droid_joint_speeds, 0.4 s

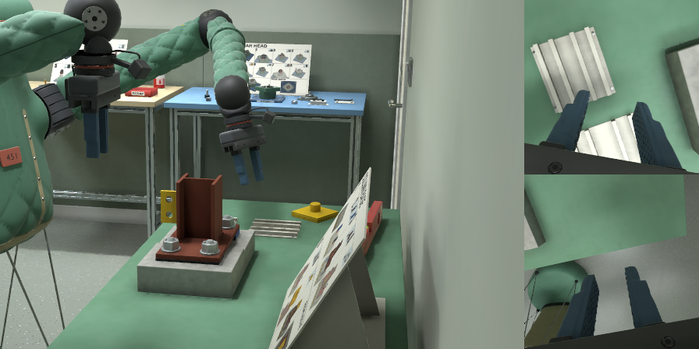R joints 125 71 -99 103 -73 111 25, 658 -520 335, 0 0 -100, 14 -99 0, 28. L joints 123 40 -117 117 -84 63 51, 726 98 142, 28 -12 -95, -39 -92 0, 44. Torso joints 552. Camera 1267 -1611 602, -28 93 -24, 96 29 2

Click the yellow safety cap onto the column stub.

[0.00, 0.00, 0.00, 0.00, 0.00, 0.00, 0.00, 0.75, -0.09, 0.14, -0.02, -0.32, 0.23, 0.20, -0.58, 0.60, 0.001]
